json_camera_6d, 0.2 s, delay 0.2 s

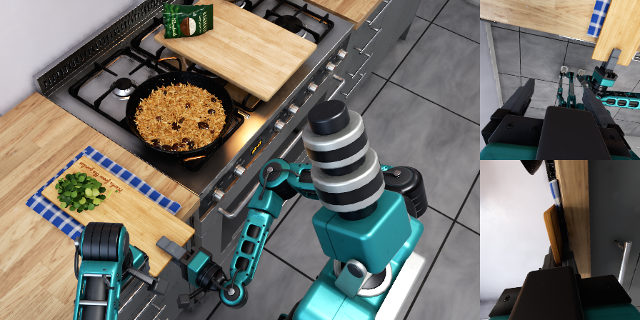R -184 205 1210, -82 -49 31, -5 59 81, 13. L -216 248 930, -5 59 81, 57 -65 50, 94. Camera 2038, 5 -59 -81
{"right": {"position": [-0.184, 0.205, 1.210], "rotation": [0.576, -0.644, 0.503, -0.047, 0.588, 0.808], "gripper": 0.013}, "left": {"position": [-0.216, 0.248, 0.930], "rotation": [-0.818, -0.491, 0.302, 0.573, -0.646, 0.504], "gripper": 0.094}}

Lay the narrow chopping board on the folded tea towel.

{"right": {"position": [-0.184, 0.206, 1.212], "rotation": [0.576, -0.645, 0.502, -0.062, 0.578, 0.814], "gripper": 0.003}, "left": {"position": [-0.216, 0.248, 0.929], "rotation": [-0.818, -0.491, 0.301, 0.573, -0.646, 0.504], "gripper": 0.094}}
